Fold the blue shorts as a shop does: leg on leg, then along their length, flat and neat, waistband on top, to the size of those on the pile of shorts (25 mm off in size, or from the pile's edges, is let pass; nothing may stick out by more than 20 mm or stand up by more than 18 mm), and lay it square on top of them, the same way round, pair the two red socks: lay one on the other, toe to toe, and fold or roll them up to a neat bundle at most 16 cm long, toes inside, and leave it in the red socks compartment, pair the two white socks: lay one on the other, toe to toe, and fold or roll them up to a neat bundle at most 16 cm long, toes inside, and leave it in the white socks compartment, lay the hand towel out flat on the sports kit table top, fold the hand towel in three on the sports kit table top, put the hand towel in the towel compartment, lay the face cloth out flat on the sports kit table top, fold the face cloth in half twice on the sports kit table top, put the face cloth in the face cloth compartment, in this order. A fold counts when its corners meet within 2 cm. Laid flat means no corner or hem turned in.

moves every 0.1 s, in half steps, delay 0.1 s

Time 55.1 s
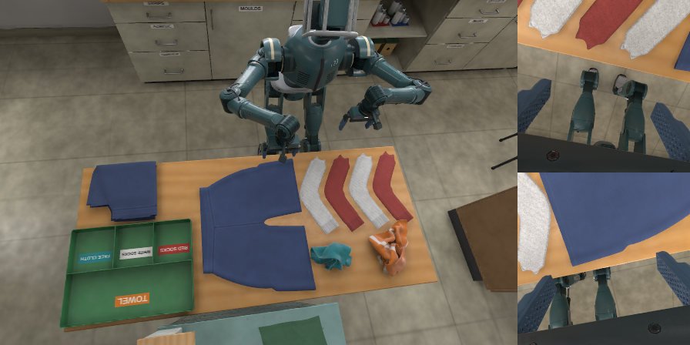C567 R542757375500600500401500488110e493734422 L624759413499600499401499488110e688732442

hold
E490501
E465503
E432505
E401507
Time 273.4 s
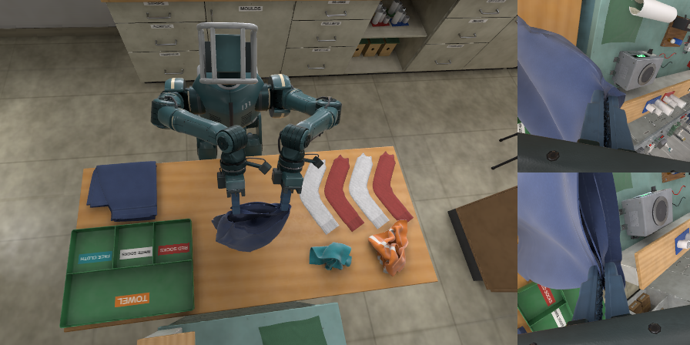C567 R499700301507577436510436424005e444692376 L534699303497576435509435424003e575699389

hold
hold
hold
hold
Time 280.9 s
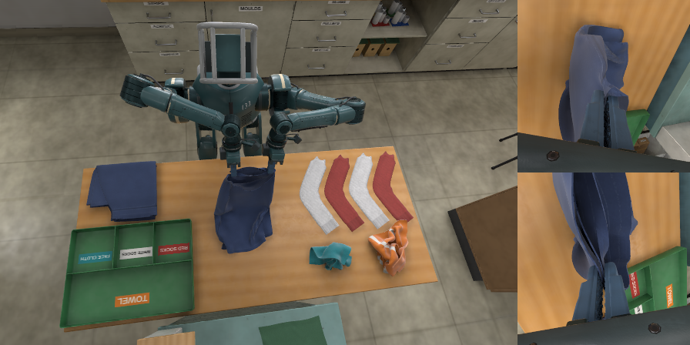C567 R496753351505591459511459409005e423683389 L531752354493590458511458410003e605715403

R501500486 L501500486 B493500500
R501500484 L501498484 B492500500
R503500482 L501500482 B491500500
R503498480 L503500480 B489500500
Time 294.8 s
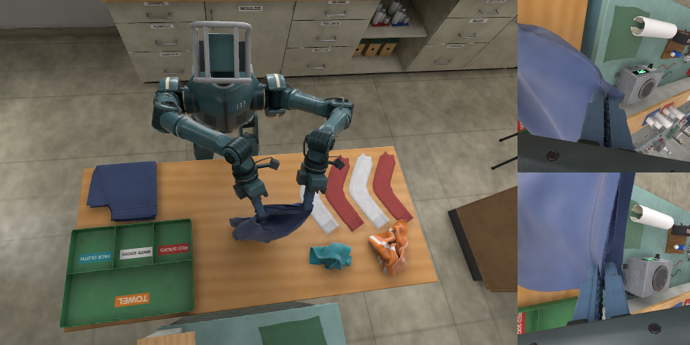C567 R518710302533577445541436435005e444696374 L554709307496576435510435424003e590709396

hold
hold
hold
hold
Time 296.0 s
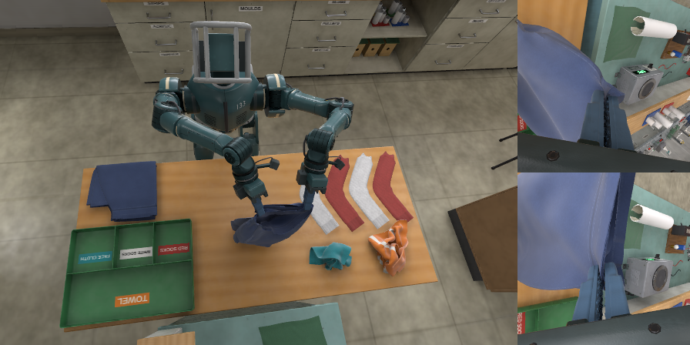C567 R518710302533577445541436435005e444696374 L554709307496576435510435424003e590709396

hold
hold
hold
hold
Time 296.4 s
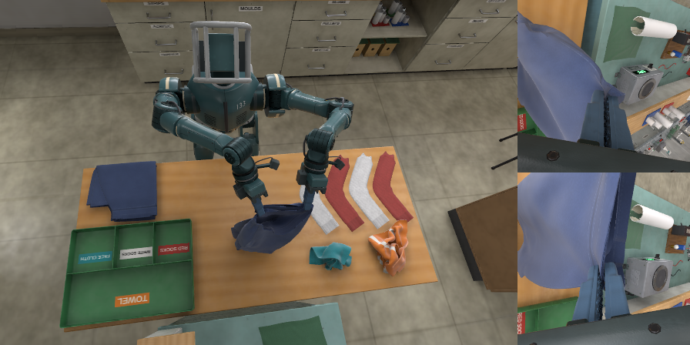C567 R518710302533577445541436435005e444696374 L554709307496576435510435424003e590709396

hold
hold
hold
hold
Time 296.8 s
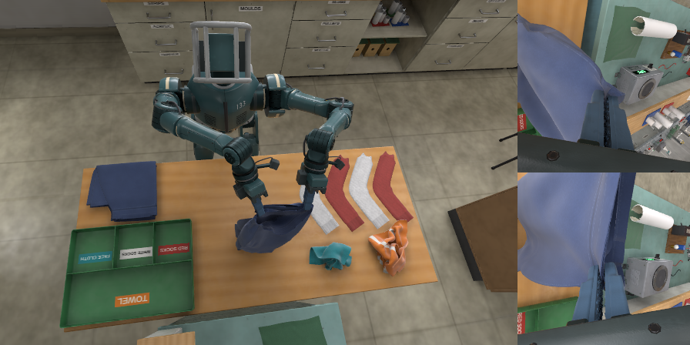C567 R518710302533577445541436435005e444696374 L554709307496576435510435424003e590709396

hold
hold
hold
hold
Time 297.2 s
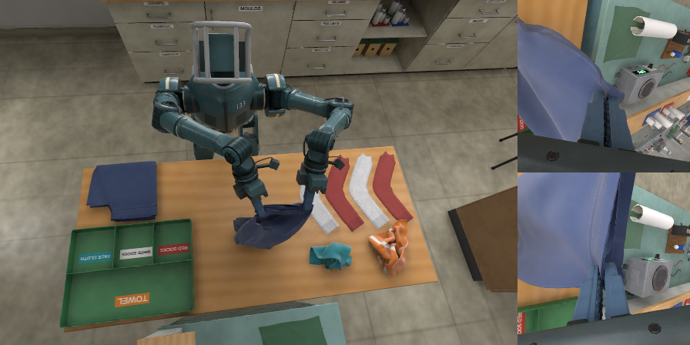C567 R518710302533577445541436435005e444696374 L554709307496576435510435424003e590709396

hold
hold
hold
hold
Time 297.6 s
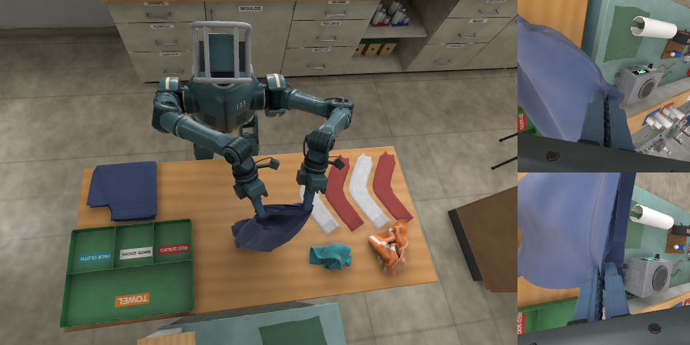C567 R518710302533577445541436435005e444696374 L554709307496576435510435424003e590709396

hold
hold
hold
hold
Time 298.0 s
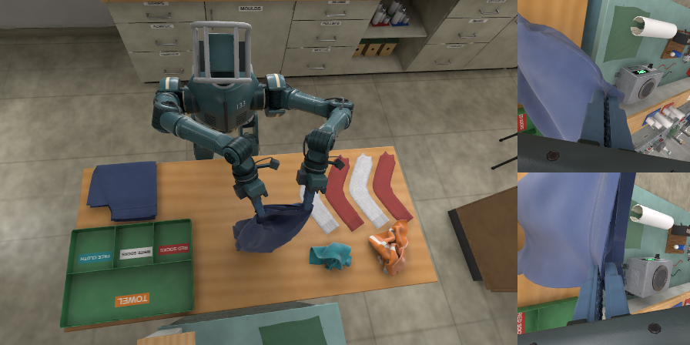C567 R518710302533577445541436435005e444696374 L554709307496576435510435424003e590709396

R494494496498500500500 L494494494498500500500
R487488489 L487488487
R479484481496502498500 L481486481496500500500
R477484478496502496500 L478484476494500500500
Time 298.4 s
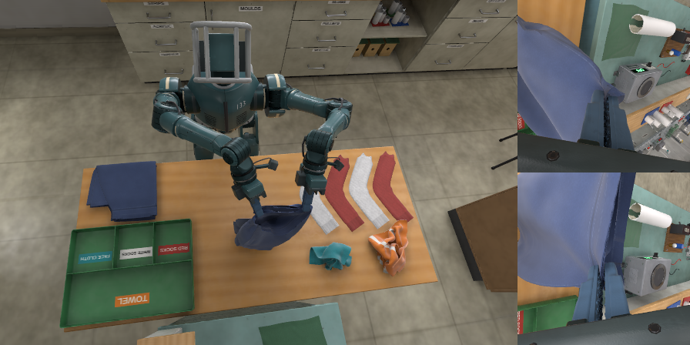C567 R516709301533576444540435435005e444696374 L552707305496575434510435425003e589708395

R479486479494504498500 L478484474494500500500
R479486479494504498500 L478484474494500498500
R477486478494502498500 L480486477494500498500
R476488476496502498500 L478488476494500500500
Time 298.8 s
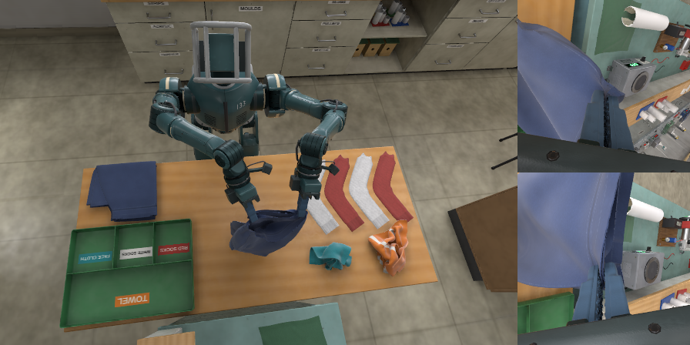C567 R512706296533573441537432437005e442696374 L547704300497573431509432427003e583706391

R476492476496502498500 L478492474494500500500
R478494476496502498500 L478494472494500500500
R476496476494502498500 L480496475494500500500
R476498474494502498500 L478498474494500500500
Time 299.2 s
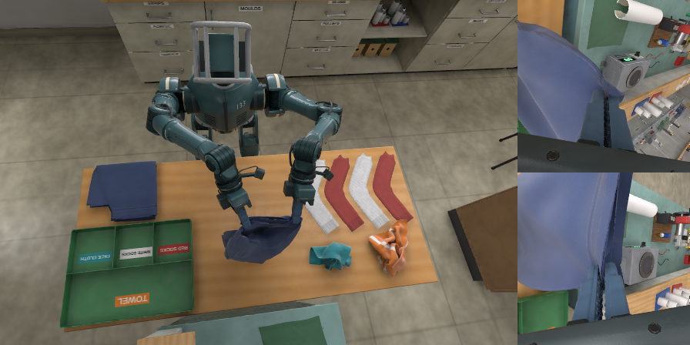C567 R507704291534571439535430438005e440696372 L542703294496570429509429430003e578705388

R478500474496502498500 L478500476494500500500
R480500473496502498500 L476500476494500498500
R480498475494502498500 L478500476
R478500476 L476502476496500500500
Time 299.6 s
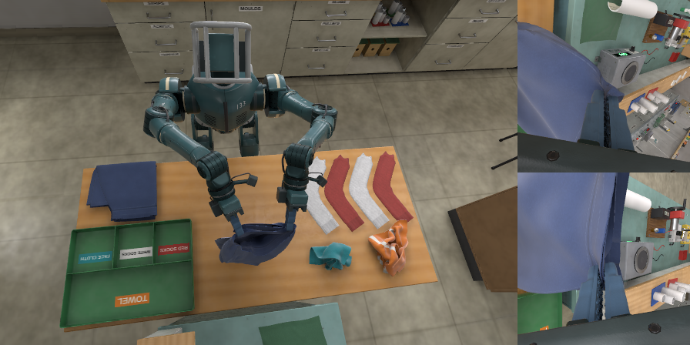C567 R502705285534569436533428439005e437698371 L537703289497568426508427432003e573705385

R476500476496500498500 L476502476494500500500
R478498474496502498500 L478500476494500500500
R476498472494502498500 L476502474494500500500
R474500472494502498500 L476502474
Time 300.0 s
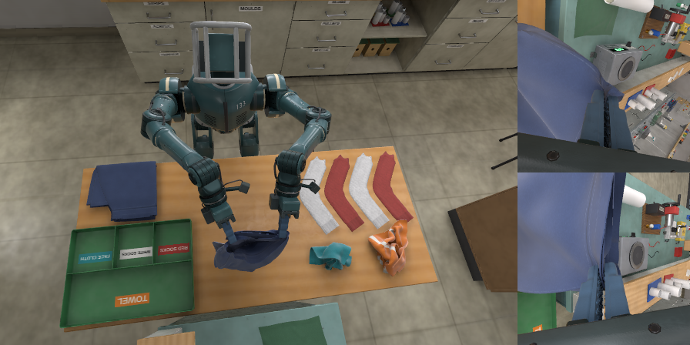C567 R497705280534567434532426441005e435699369 L533703284497565424508425435003e568705382

R472504474 L476504472496500500500
R474504474496500498500 L476502472494500500500
R476504476494500498500 L480504473494500500500
R474504476494502498500 L482504473494500500500
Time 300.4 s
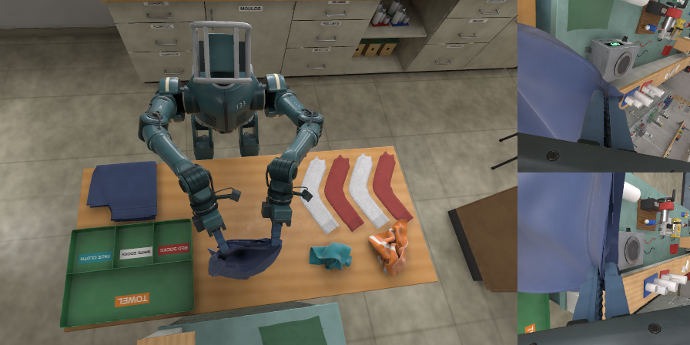C567 R491706274535565432530424443005e433701367 L527704278497563423508423437003e561706379

R478506476496502498500 L482506475
R481508479496502498500 L483506481496500498500
R487504481 L485504483
R491502485 L489502487496498500500
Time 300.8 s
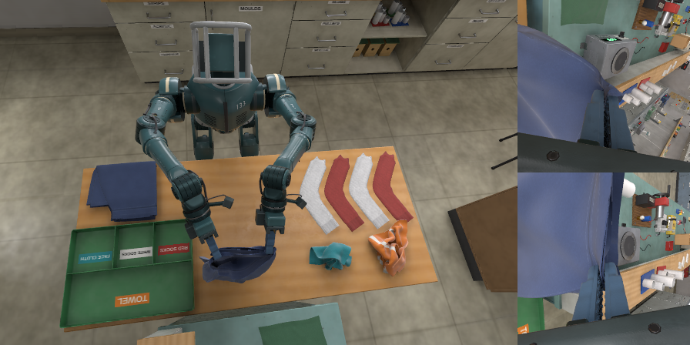C567 R487708270535562430528422445005e430703366 L523706273497561421507421439003e555708377

R496500494 L492502493
R498500498
hold
hold
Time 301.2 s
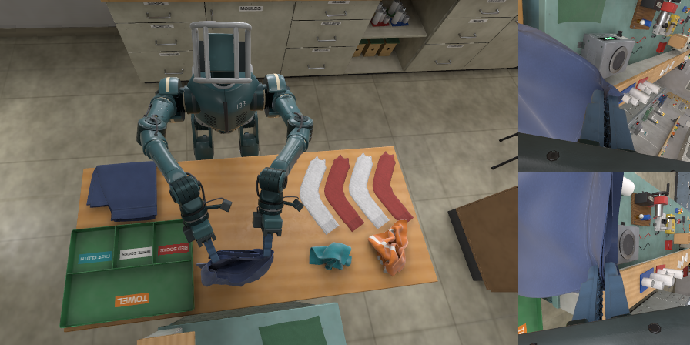C567 R486708268535562430528422445005e431704365 L522706272498560420508421440003e552708376

hold
hold
R500498502
L502496502
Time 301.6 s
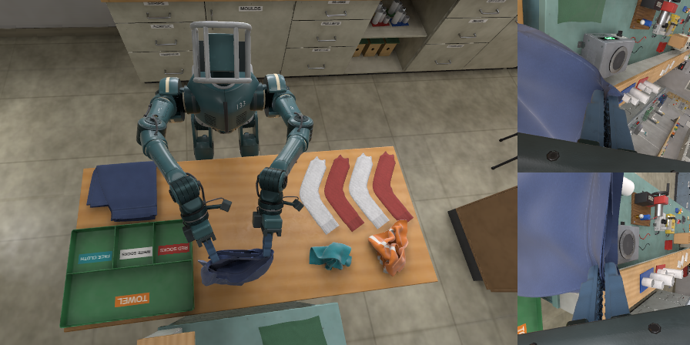C567 R486708268535562430528422445005e431704365 L522706272498560420508421440003e553708376

hold
L500498500
R500498500 L500500500500500500500
hold
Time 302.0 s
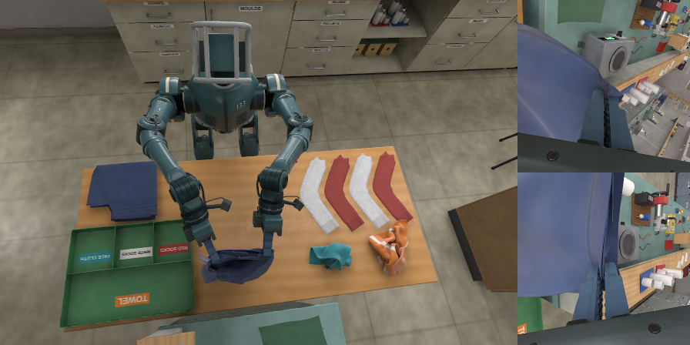C567 R486708268535562430528422445005e431704365 L522706272498560420508421440003e553708376

hold
hold
hold
hold
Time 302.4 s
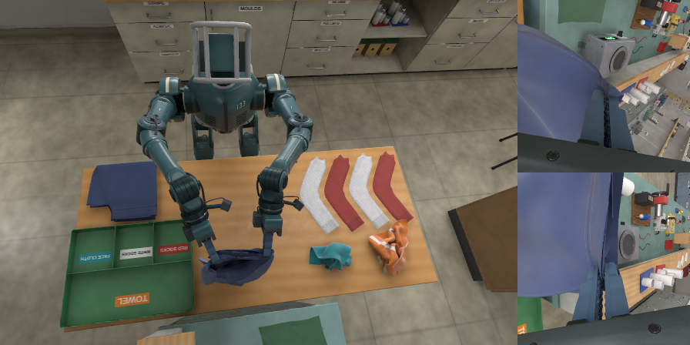C567 R486708268535562430528422445005e431704365 L522706272498560420508421440003e552708376

hold
hold
hold
hold
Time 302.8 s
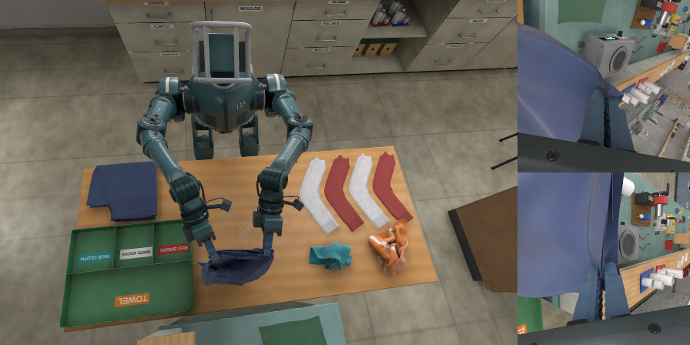C567 R486708268535562430528422445005e431704365 L522706272498560420508421440003e552708376

hold
hold
hold
hold
